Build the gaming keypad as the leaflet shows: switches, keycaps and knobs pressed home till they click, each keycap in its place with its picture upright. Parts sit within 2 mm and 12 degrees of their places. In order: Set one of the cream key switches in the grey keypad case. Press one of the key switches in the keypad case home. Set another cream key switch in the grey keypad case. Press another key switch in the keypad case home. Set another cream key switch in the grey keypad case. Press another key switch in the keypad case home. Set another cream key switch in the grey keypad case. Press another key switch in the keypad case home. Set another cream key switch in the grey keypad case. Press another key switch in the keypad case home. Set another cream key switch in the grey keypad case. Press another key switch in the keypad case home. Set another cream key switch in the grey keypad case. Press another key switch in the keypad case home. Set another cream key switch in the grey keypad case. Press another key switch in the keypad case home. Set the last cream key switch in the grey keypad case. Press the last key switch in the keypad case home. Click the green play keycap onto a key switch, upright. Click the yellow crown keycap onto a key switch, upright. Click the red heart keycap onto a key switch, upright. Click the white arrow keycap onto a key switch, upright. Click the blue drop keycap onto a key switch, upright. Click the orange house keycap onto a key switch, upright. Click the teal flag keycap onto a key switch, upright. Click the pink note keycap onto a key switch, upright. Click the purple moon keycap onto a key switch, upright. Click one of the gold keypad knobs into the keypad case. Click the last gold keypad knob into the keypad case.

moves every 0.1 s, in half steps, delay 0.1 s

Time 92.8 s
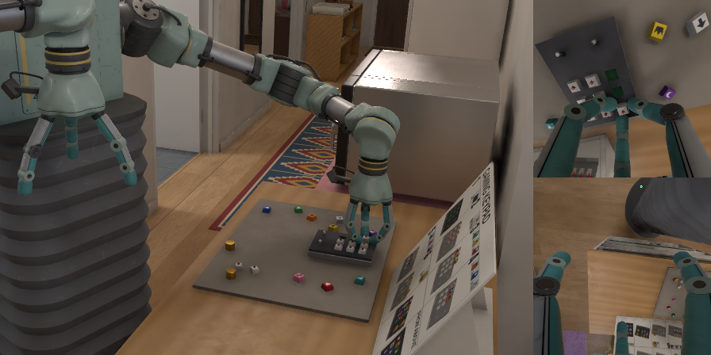C523 R432592477500600500565500576142t500418647i571541647m429541647e382536428 L556661568500600500504500600018t500517646i515492646m485492646e512594623

L496490501t500504500i505497501m496498501
L498482499m496498501
L500476498t500502500i505497501m498499500
L498478499i502499501
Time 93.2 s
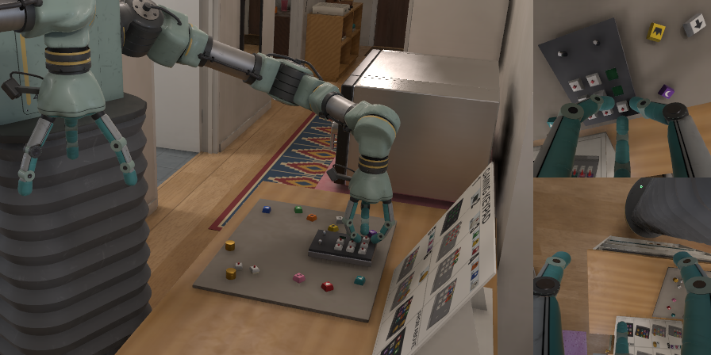C523 R432592477500600500565500576142t500418647i571541647m429541647e382536428 L556659567500600500504500600027t500521646i519489647m481490647e512593623

L498488500i499500500
hold
hold
Li499501500
Lt500497501i496503500m504502500
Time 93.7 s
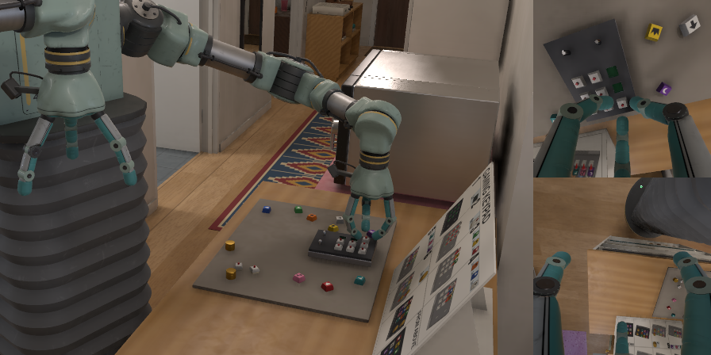C523 R432592477500600500565500576142t500418647i571541647m429541647e382536428 L556658568500600500504500600026t500521646i518489647m482490647e512593623

L496498501t500496501i495503500m505502500
L496500501t500496500i495503500m505502500
L496502501t500494500i495503500m505502500
L496504501t500494500i495503500m505503500
